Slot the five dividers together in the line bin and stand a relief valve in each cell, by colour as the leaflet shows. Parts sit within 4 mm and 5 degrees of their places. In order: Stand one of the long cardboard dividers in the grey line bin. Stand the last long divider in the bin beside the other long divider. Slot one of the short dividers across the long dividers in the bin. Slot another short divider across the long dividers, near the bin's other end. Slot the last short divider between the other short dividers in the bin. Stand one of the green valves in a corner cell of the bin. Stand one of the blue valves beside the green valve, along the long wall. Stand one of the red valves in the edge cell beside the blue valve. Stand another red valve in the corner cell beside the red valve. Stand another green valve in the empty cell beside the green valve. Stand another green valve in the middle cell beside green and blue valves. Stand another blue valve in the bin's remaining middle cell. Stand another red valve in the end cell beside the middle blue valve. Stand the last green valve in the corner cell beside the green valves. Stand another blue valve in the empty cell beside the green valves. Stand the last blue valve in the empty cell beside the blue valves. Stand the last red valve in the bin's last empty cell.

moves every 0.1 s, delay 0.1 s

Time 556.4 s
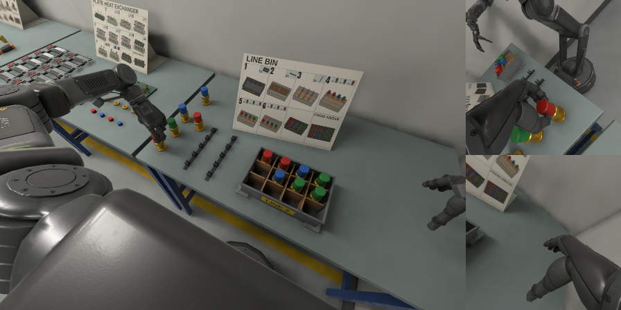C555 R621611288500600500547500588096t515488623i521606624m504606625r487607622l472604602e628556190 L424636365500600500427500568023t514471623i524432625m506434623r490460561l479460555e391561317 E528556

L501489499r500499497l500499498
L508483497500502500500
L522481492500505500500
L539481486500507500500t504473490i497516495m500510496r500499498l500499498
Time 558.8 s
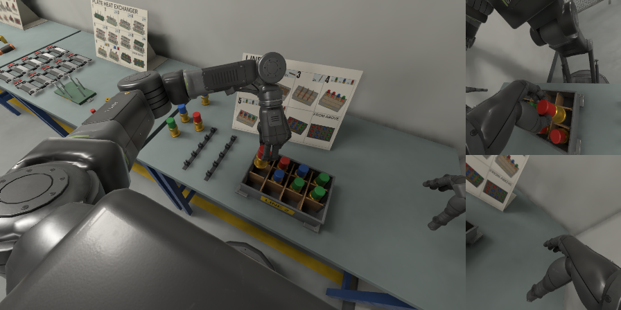C555 R621611288500600500547500588096t515488623i521606624m504606625r487607622l472604602e627556190 L522613330500600500480500598023t515471624i524432625m505434624r489457556l478459551e445571341 E528556

hold
hold
hold
hold
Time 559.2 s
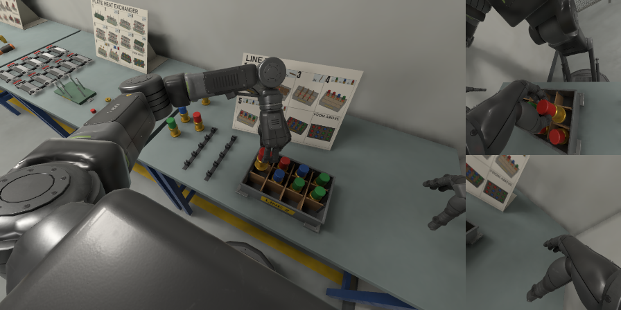C555 R621611288500600500547500588096t515488623i521606624m504606625r487607622l472604602e627556189 L522614330500600500480500598023t515471624i524432625m505434624r489457556l478459551e446571341 E528556

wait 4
L497498500
hold
hold
L498499499
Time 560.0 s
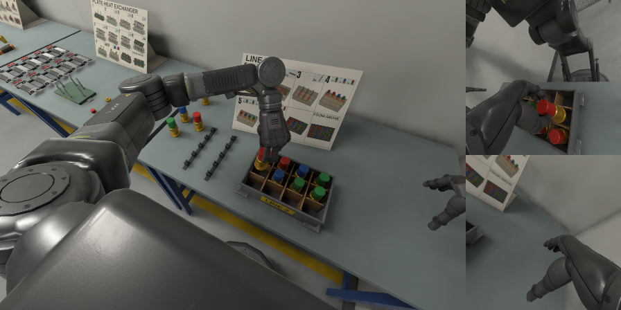C555 R621611288500600500547500588096t515488623i521606624m504606625r487607622l472604602e627556189 L521614330500600500480500598023t515471624i524432625m505434624r489457556l478459551e445571341 E528556

hold
hold
L499503501498500500500
L500508503495500500500
L500515502
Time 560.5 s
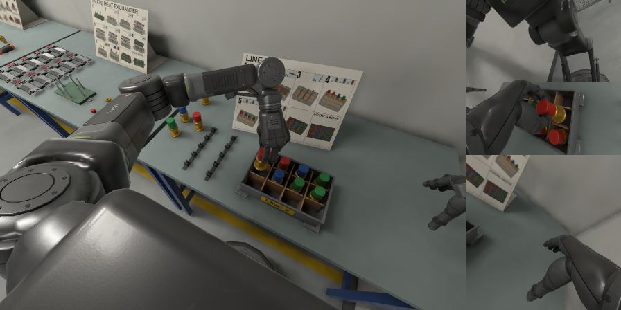C555 R621611288500600500547500588096t515488623i521606624m504606625r487607622l472604602e627556190 L521615330500600498480502598023t515471624i524432625m505434624r489457556l478459551e446573341 E528556

L500520501498500501500
L499528499e501510496
L498533499500500500500e502511496
L498530500
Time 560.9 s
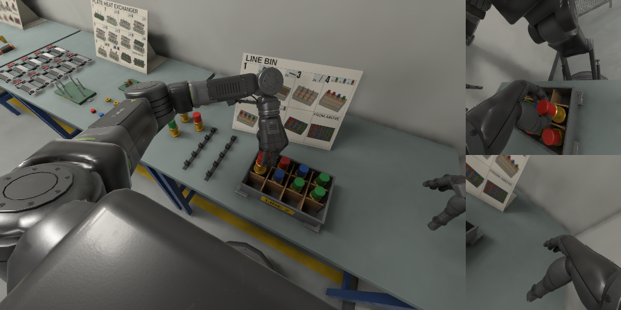C555 R621611288500600500547500588096t515488623i521606624m504606625r487607622l472604602e627556189 L522625330499600495480505598023t515471624i524432625m505434624r489457556l478459551e447577339 E528556

L499523500
L499514500t502480493i497515495m501507497
L499509499
hold
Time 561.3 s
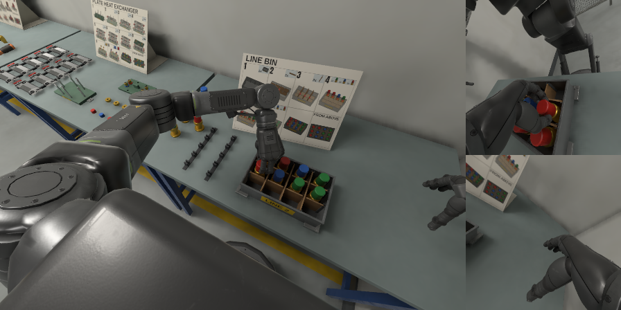C555 R621611288500600500547500588096t515488623i521606624m504606625r487607622l472604602e627556189 L522634331499600495480505598024t515472624i523432625m506434624r489457556l478459551e447580338 E528556

Lt502477492m500508497
Lt502475491i498515495
Lt503475491
hold
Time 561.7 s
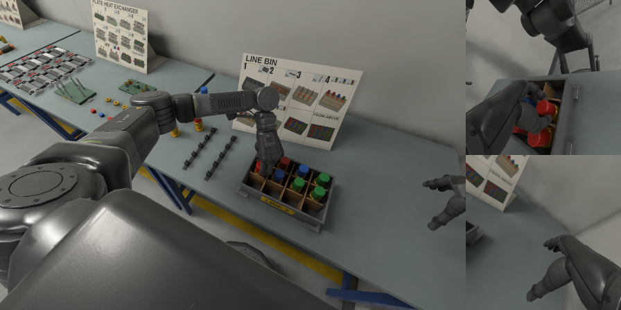C555 R621611288500600500547500588096t515488623i521606624m504606625r487607622l472604602e627556189 L522635330499600495480505598023t514472624i523432625m506434624r489457556l478459551e448580338 E528556

hold
L499500500t501487497i499508498m500504499
Lt499500500i500501500m500501500
Lt500501500i500499500m500499500
L499497499t500501500i500498500m500498500
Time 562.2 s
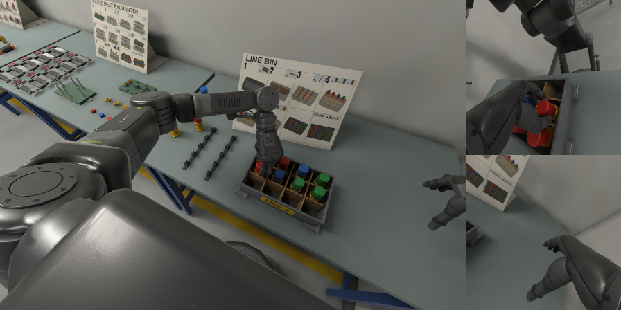C555 R621611288500600500547500588096t515488623i521606624m504606625r487607622l472604602e627556189 L522635331500600495480505598026t514474624i523432625m506434624r489457556l478459551e448580338 E528556

L499493499t500501500i500498500m500498500
L498487500t500502500i500498500m500497500
L492481504500498500500t501507500i500495500m500494500r500502504l500501503
L483477509500495500500i500496500
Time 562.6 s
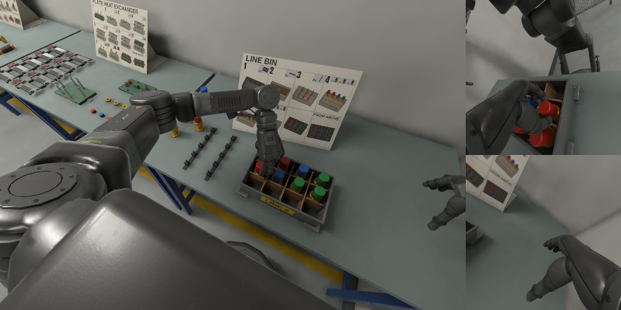C555 R621611288500600500547500588096t515488623i521606624m504606625r487607622l472604602e627556190 L522632331500600495479505598031t514476624i523429625m506431625r489457556l478459551e447579338 E528556

L469481517500491500500m500496501r500502507l501502506
L457488525500487500500r500500504e456488498
L450493529501486500500r500500504l500500503e451488494
L449495530501486500500l500500502e453488491
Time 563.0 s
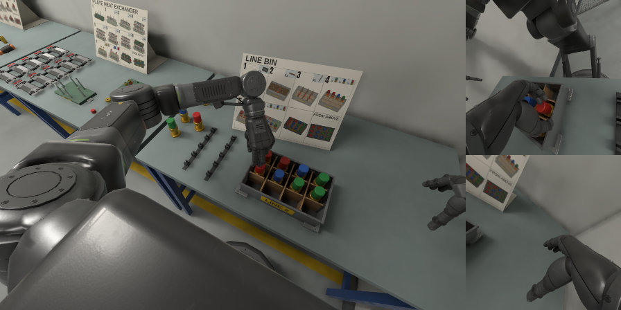C555 R621611288500600500547500588096t515488623i521606624m504606625r487607622l472604602e627556190 L509625338500600496466504594041t514481624i523425625m506425625r490459563l478461557e431574338 E528556

L449496529501486500500r500500502e456489489
L449496529501486500500r500500502e458489487
L449495529501486500500l501500501e462489486
L448495529501486501500r500501501e466487486
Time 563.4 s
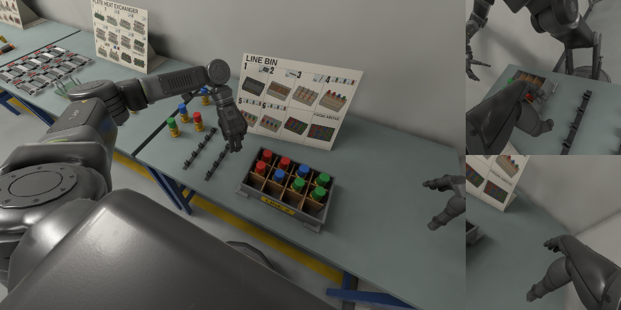C555 R621611288500600500547500588096t515488623i521606624m504606625r487607622l472604602e628556189 L490624350501600497449503586041t515482624i523425625m506425625r490459565l478461559e415570333 E528556

L448496530500486501500
L449496530500486501500
L450495530501486500500
L450495530501486500500
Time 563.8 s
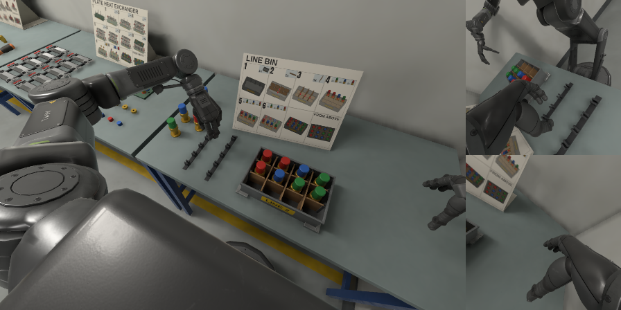C555 R621611288500600500547500588096t515488623i521606624m504606625r487607622l472604602e628556189 L470622362501600498433503575041t515482624i523425625m506425625r490460566l479461559e404566328 E528556

L450495529501486501500
L449496529501486501500
L450497529501487501500
L453498528501487501500e497494499
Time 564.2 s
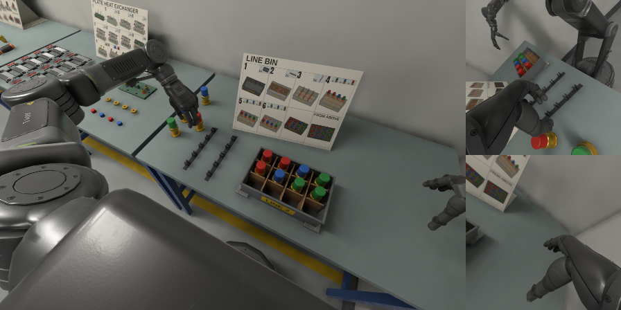C555 R621610288500600500547500588096t515488623i521606624m504606625r487607622l472604602e628556190 L450621374501600499420502561041t515482624i523425625m506425625r490460566l479461559e400564325 E528556

L462500523501488501500
L472503516501491501500
L485507509501495501500
L495508503
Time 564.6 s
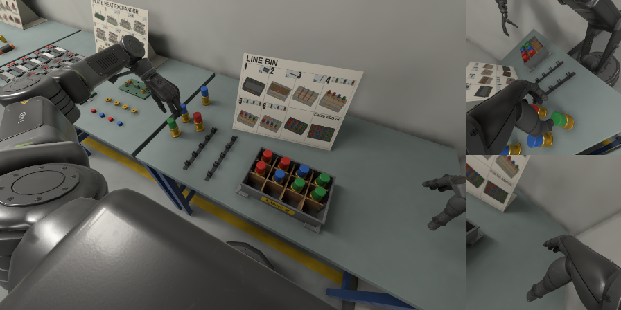C555 R621611288500600500547500588096t515488623i521606624m504606625r487607622l472604602e628556189 L436622383501600500412501548041t515482624i523425625m506425625r490460566l479461559e400563325 E528556

L500505500
hold
hold
L500499499
hold
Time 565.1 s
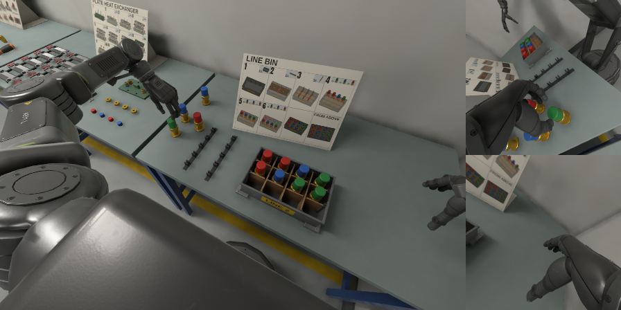C555 R621611288500600500547500588096t515488623i521606624m504606625r487607622l472604602e628556189 L435624383500600500412500548041t515482624i523425625m506425625r490460566l479461559e400564325 E528556

hold
hold
hold
L502499499
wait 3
L500507500
L500514500499500500500
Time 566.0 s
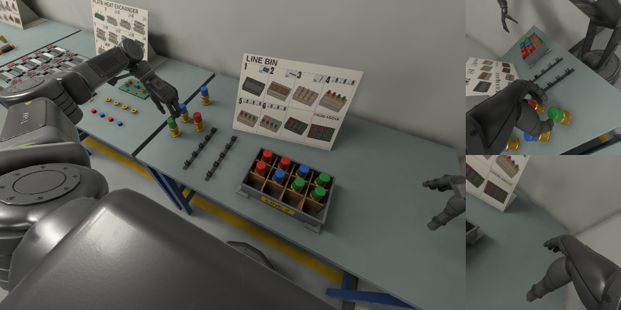C555 R621611288500600500547500588096t515488623i521606624m504606625r487607622l472604602e628556190 L436624383500600500412500548041t515482624i523425625m506425625r490460566l479461559e400564325 E528556

L500519500
L501517500
L501515499
L500511499
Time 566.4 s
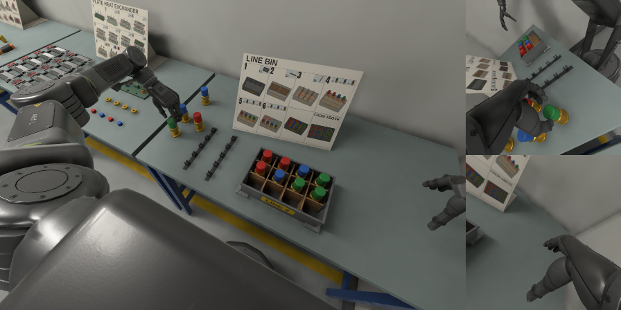C555 R621611288500600500547500588096t515488623i521606624m504606625r487607622l472604602e628556189 L436631383500600499412500548041t515482624i523425625m506425625r490460566l479461559e403567326 E528556

L500505499
L500501499
hold
hold
hold
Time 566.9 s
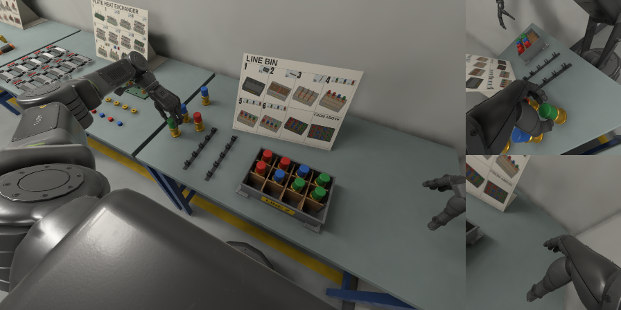C555 R621611288500600500547500588096t515488623i521606624m504606625r487607622l472604602e628556189 L436634383500600499412500548041t515482624i523425625m506425625r490460566l479461559e403568326 E528556

Lt500495500i500505500m500506500
Lt500489500i500511500m500511500
Lt501496500i500502500m500502499
Lt501488498i499504499m500504498r500500498l500500499
Lt502478493i499508497m499508496r500500497l500500497
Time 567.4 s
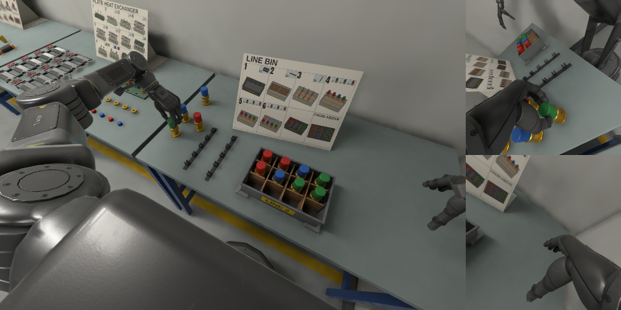C555 R621611288500600500547500588096t515488623i521606624m504606625r487607622l472604602e628556189 L436634383500600499412500548028t515475624i523431625m506432625r490460565l479461559e403568326 E528556

Lt503471489i499513496m499513495l501500497
Lt503474490r500500497
Lt503473490i498517495m500515495r500500497l501499498
L501495499l501500498
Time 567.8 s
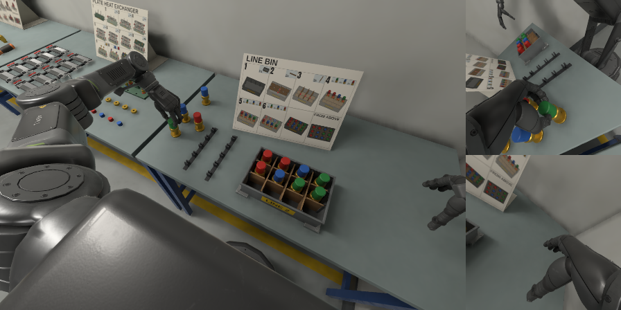C555 R621611288500600500547500588096t515488623i521606624m504606625r487607622l472604602e628556189 L436634383500600499412500548024t515471623i524432625m506433624r490460562l479461556e403568326 E528556

L501489499r500500497l500500498
L503479498l500500498
L507470495501502500500t502474490i497515496m500513495r500499497l500500498
L516464488501504500500
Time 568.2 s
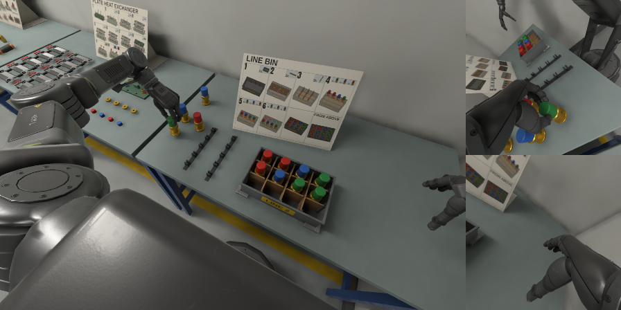C555 R621611288500600500547500588096t515488623i521606624m504606625r487607622l472604602e628556189 L437628382500600500413500548024t515471624i524432625m506434625r490460559l479460553e401565325 E528556

L529464479500505500500t502476491i498514496m500512495r500499498l500499498e488485494
L540469471499506500500t502476492r500499499l500499499e489486493
L546476466499506500500t502477492m500511495r500499499l500499499
L548484464500506499500i498513496r500499499l500499499
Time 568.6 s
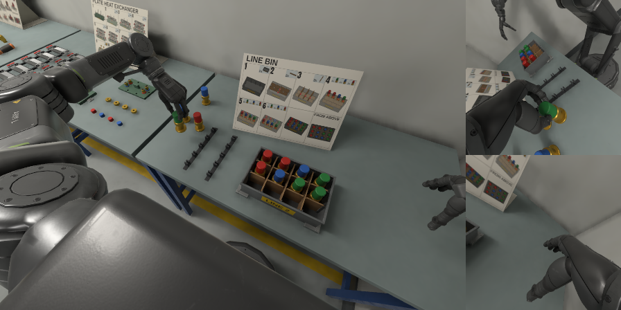C555 R621610288500600500547500588096t515488623i521606624m504606625r487607622l472604602e628556189 L451616373499600500417500555024t515472624i524432625m506434625r490459557l478459551e397560323 E528556

L549488464500505499500t502478493m499511496r500499499
L548491464500505499500r500498499
L549492464499505500500
L549493464499505500500m500510496
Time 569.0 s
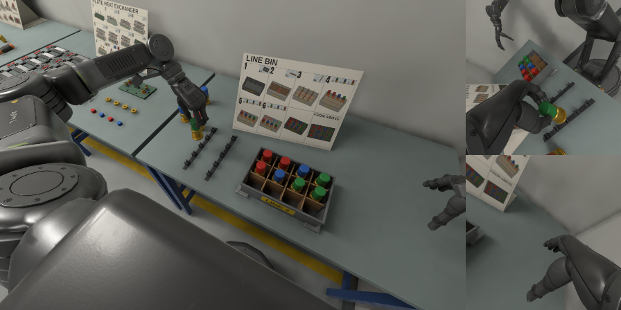C555 R621610288500600500547500588096t515488623i521606624m504606625r487607622l472604602e628556190 L470612359499600500421500561024t515472624i524433625m505434625r490457556l478459551e398561324 E528556

L550492464500506499500
L549492464500506499500e519506513
L549492464500505499500e522503515
L549492464500505500500
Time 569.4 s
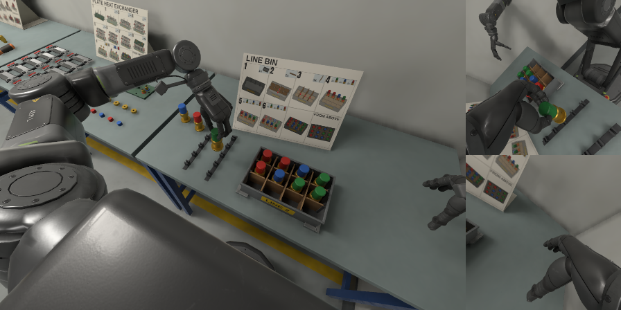C555 R621611288500600500547500588096t515488623i521606624m504606625r487607622l472604602e628556190 L489610345500600500426500567024t515472624i524433625m505434625r490457556l478459551e405564329 E528556

L548492464500505500500
L548492465500505499500
L548492464500505499500
L548492464500506499500
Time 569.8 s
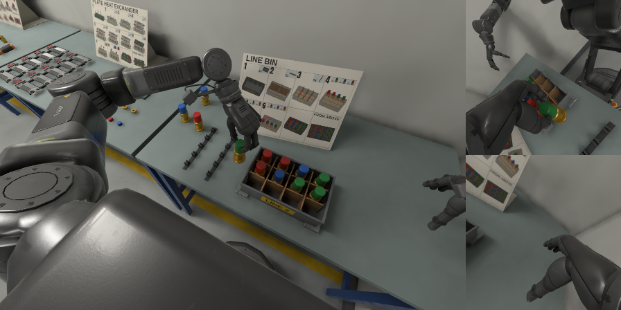C555 R621611288500600500547500588096t515488623i521606624m504606625r487607622l472604602e628556190 L508608331500600500430500572024t515472624i524433625m505434625r490457556l478459551e419567336 E528556

L548493464500506500500
L549493464500505500500e550502513
L549492464500505499500e553501510
L548492465500505499500e554500507
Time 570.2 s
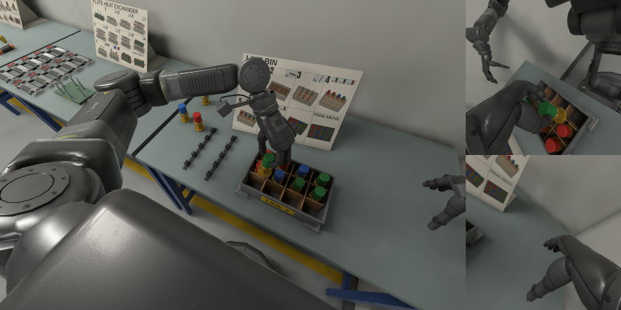C555 R621611288500600500547500588096t515488623i521606624m504606625r487607622l472604602e627556190 L528605317499600500436500577024t515472624i524433625m505434625r490457556l478459551e439569341 E528556

L547493465500505499500e555500503
L547494464500505499500e557500499
L547495464500506499500e557499495
L544501466500506500500e555502491
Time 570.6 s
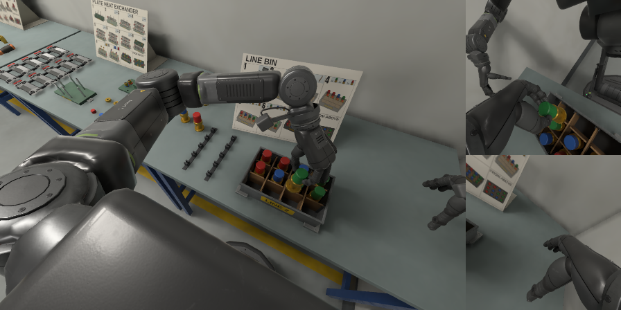C555 R621611288500600500547500588096t515488623i521606624m504606625r487607622l472604602e627556190 L547604303500600500442500582024t515472624i524433625m505434625r490457556l478459551e462569341 E528556

L538507471500505499500e546503489
L526512479500504499500
L513514489
L503513497
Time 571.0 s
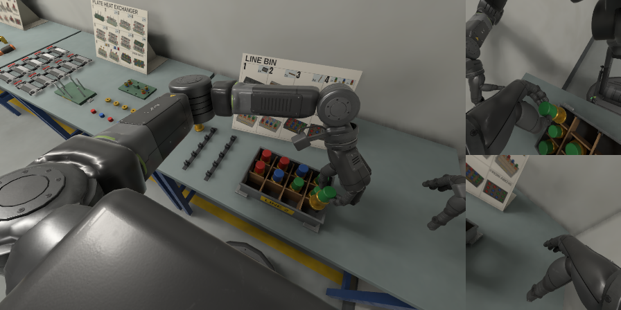C555 R621611289500600500547500588096t515488623i521606624m504606625r487607622l472604602e627556190 L558608294500600500447500585024t515472624i524433625m505434625r490457556l478459551e474571338 E528556

L499511500
L498506499
L499502499
hold
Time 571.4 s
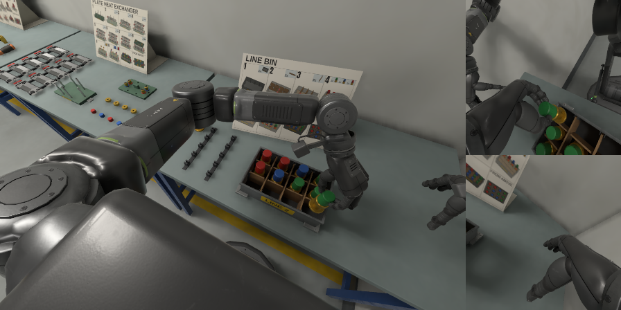C555 R621611289500600500547500588096t515488623i521606624m504606625r487607622l472604602e627556190 L559612294500600500447500585024t515472624i524433625m505434625r490457556l478459551e475573337 E528556

hold
Lt501477492m501510496
hold
hold
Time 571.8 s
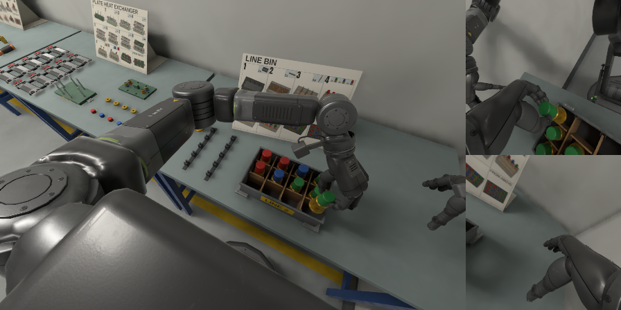C555 R621611289500600500547500588096t515488623i521606624m504606625r487607622l472604602e627556190 L559612294500600500447500585024t515472624i524433625m506434625r490457556l478459551e475573337 E528556

hold
L498498500
L497498500
hold
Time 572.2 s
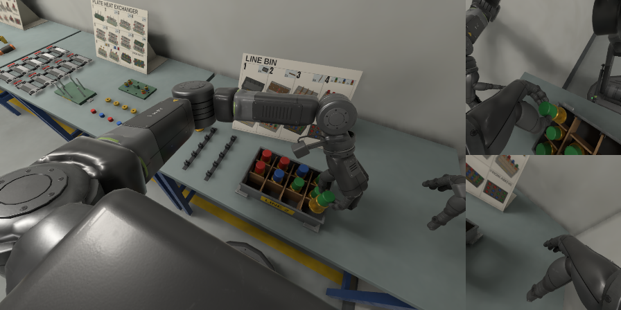C555 R621611289500600500547500588096t515488623i521606624m504606625r487607622l472604602e627556190 L559612294500600500447500585024t515472624i524433625m507434625r490457556l478459551e474573337 E528556

hold
hold
L498507501498501500500
L497518503497501499500
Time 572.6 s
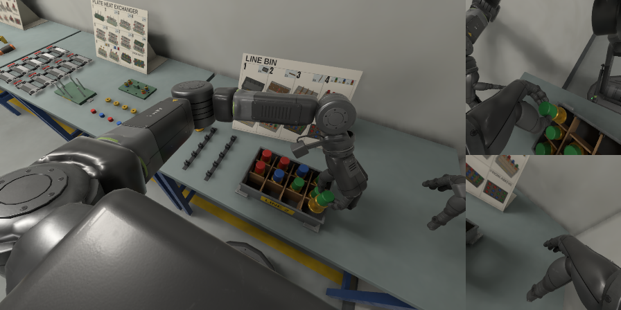C555 R621611289500600500547500588096t515488623i521606624m504606625r487607622l472604602e627556190 L558613295500600499447501585024t515472624i524433625m507434625r490457556l478459551e474573337 E528556

L497531503
L498537501
L499536500
L499529499
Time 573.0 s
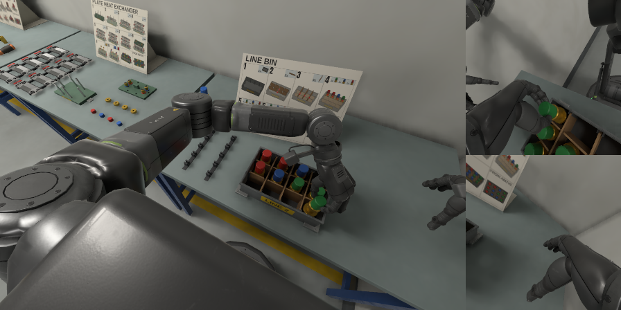C555 R621611289500600500547500588096t515488623i521606624m504606625r487607622l472604602e627556190 L558626295501600497448503585024t515472624i524433625m507434625r490457556l478459551e472581334 E528556

L499519499500500500500
L498512499t503477492i497513496
L498505500
L498501500
